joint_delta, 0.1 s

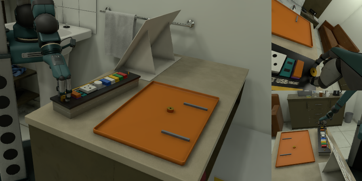R joints 89 18 131 -5 0, 83 -471 66, 0 0 -100, 2 -100 0, 13, tips 10 27 124, 22 66 126, 6 44 70. Torso joints 559. Base. Camera -97 -1274 475, 44 79 -43, 89 -46 6

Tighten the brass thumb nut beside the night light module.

R500500500500500490t491507500i509493500m500500499 B500500500
